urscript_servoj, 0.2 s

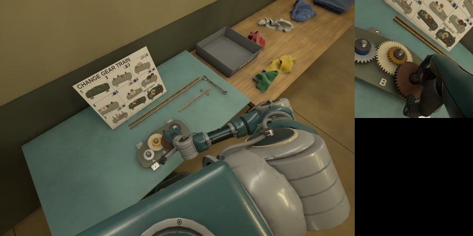R joints 25 51 -89 124 -12 -68 85, 310 -88 909, 0 0 -100, 99 17 0, 29, tips 16 17 107, 16 79 108, 6 43 74, -10 40 66, -21 39 59. Torso joints 913. Base. Camera 109 -31 1614, 40 -19 -90, -43 -90 0
servoj([0.4376, 0.8894, -1.5614, 2.1640, -0.2101, -1.1850, 1.4883])
rq_move(178)
set_thumb([0.016, 0.017, 0.107])
set_index([0.016, 0.079, 0.108])
set_middle([0.006, 0.043, 0.074])
set_ring([-0.010, 0.040, 0.066])
set_little([-0.021, 0.039, 0.059])
set_torso([0.913])
set_base([0.000, 0.000, 0.0000])

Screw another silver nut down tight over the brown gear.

servoj([0.4542, 0.8876, -1.5502, 2.1548, -0.1829, -1.1745, 1.4748])
rq_move(194)
set_thumb([0.017, 0.023, 0.107])
set_index([0.016, 0.078, 0.108])
